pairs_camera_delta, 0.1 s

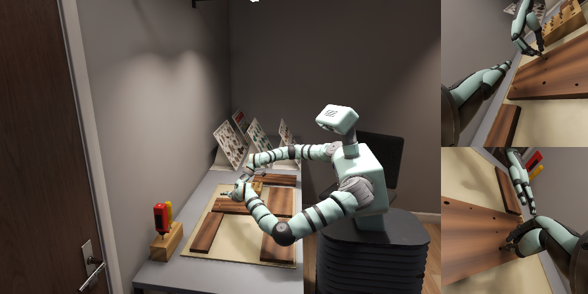R 107 258 1687, -3 97 26, -84 11 -53, 0, tips 13 33 104, 20 46 105, 6 45 104. L 54 297 1573, -10 85 52, 49 50 -72, 24, tips 46 -88 62, 22 -120 81, 3 -129 86. Base. Camera 821, -4 -95 -31

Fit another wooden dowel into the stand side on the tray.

R: position x=+1 y=+0 z=+0 grip=+1 thumb thumb_x=+0 thumb_y=+4 thumb_z=-2 index index_x=-1 index_y=-2 index_z=-1 middle middle_x=+0 middle_y=-2 middle_z=-1 | L: position x=+0 y=+1 z=+1 grip=+1 thumb thumb_x=+0 thumb_y=+0 thumb_z=+0 middle middle_x=+0 middle_y=+0 middle_z=+0 | base forward=+0 left=+0 turn_left=+0.0
